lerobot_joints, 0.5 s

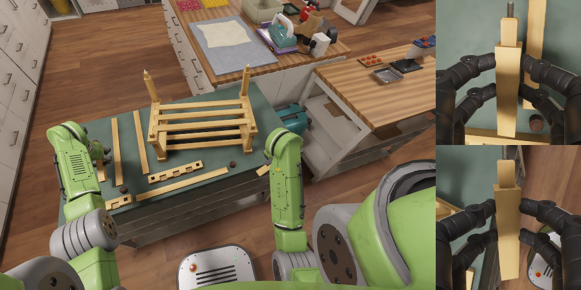R joints 9 -31 43 108 122 127 -79, 411 -304 137, 27 -27 -93, -91 -37 -16, 18, tips 18 -17 145, 18 17 145, -18 17 145, -18 -18 146. L joints 20 -11 78 29 149 94 -130, 564 389 108, 26 16 -95, 16 -98 -12, 18, tips 18 17 146, 18 -17 145, -18 -17 145, -18 17 146. Torso joints 764. Base. Camera 102 -13 798, 54 -10 -84, -19 -98 0
{"right_j1.pos": 8.5, "right_j2.pos": -31.3, "right_j3.pos": 42.9, "right_j4.pos": 108.3, "right_j5.pos": 121.9, "right_j6.pos": 126.5, "right_j7.pos": -78.7, "right_grip.pos": 14, "right_thumb_x.pos": 18.2, "right_thumb_y.pos": -17.3, "right_thumb_z.pos": 145.2, "right_index_x.pos": 18.4, "right_index_y.pos": 16.9, "right_index_z.pos": 144.8, "right_middle_x.pos": -18.4, "right_middle_y.pos": 16.7, "right_middle_z.pos": 144.8, "right_ring_x.pos": -18.4, "right_ring_y.pos": -17.7, "right_ring_z.pos": 145.8, "left_j1.pos": 20.1, "left_j2.pos": -11.4, "left_j3.pos": 78.1, "left_j4.pos": 29.3, "left_j5.pos": 148.6, "left_j6.pos": 93.6, "left_j7.pos": -129.8, "left_grip.pos": 14, "left_thumb_x.pos": 17.9, "left_thumb_y.pos": 16.8, "left_thumb_z.pos": 145.5, "left_index_x.pos": 18.4, "left_index_y.pos": -17.3, "left_index_z.pos": 145.0, "left_middle_x.pos": -18.4, "left_middle_y.pos": -16.9, "left_middle_z.pos": 145.4, "left_ring_x.pos": -18.4, "left_ring_y.pos": 17.1, "left_ring_z.pos": 145.6, "t1.pos": 764.3, "forward.pos": 0.0, "left.pos": 0.0, "turn_left.pos": 0.0}

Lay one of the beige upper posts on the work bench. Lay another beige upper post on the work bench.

{"right_j1.pos": 16.9, "right_j2.pos": -3.1, "right_j3.pos": 34.5, "right_j4.pos": 75.2, "right_j5.pos": 132.3, "right_j6.pos": 128.9, "right_j7.pos": -74.1, "right_grip.pos": 3, "right_thumb_x.pos": 18.3, "right_thumb_y.pos": 4.3, "right_thumb_z.pos": 135.2, "right_index_x.pos": 18.4, "right_index_y.pos": -13.2, "right_index_z.pos": 130.8, "right_middle_x.pos": -18.4, "right_middle_y.pos": -12.4, "right_middle_z.pos": 130.8, "right_ring_x.pos": -18.4, "right_ring_y.pos": 14.9, "right_ring_z.pos": 128.5, "left_j1.pos": 29.4, "left_j2.pos": 6.8, "left_j3.pos": 63.9, "left_j4.pos": 14.9, "left_j5.pos": 148.8, "left_j6.pos": 101.0, "left_j7.pos": -141.9, "left_grip.pos": 2, "left_thumb_x.pos": 18.0, "left_thumb_y.pos": -5.3, "left_thumb_z.pos": 135.3, "left_index_x.pos": 18.4, "left_index_y.pos": 13.5, "left_index_z.pos": 129.2, "left_middle_x.pos": -18.4, "left_middle_y.pos": 15.6, "left_middle_z.pos": 127.8, "left_ring_x.pos": -18.4, "left_ring_y.pos": -14.7, "left_ring_z.pos": 128.5, "t1.pos": 763.1, "forward.pos": 0.0, "left.pos": -0.1, "turn_left.pos": 0.0}
